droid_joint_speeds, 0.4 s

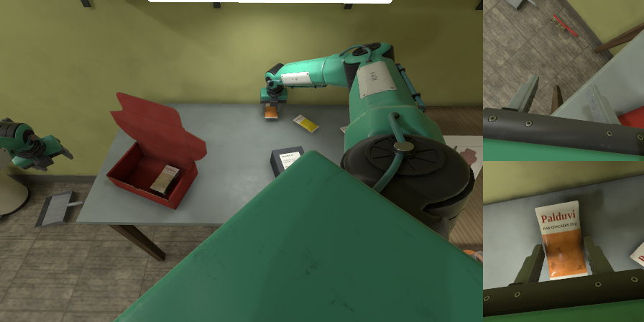R joints 68 64 -101 58 -92 49 -137, 596 -702 40, 15 -17 -97, -69 -72 1, 57. L joints 77 9 -96 42 -105 56 -147, 848 101 130, 37 -4 -93, -11 -99 0, 70. Torso joints 750. Base. Head -43 54. Camera 111 -53 731, 42 -40 -81, -69 -73 0

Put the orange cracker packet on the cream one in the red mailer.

[0.28, 0.29, -0.01, 0.88, -0.47, 0.34, 0.76, 0.50, 0.00, -0.01, 0.00, -0.02, 0.00, 0.00, -0.01, 0.36, 0.000, 0.000, 0.000, 0.000, 0.00, 0.00]
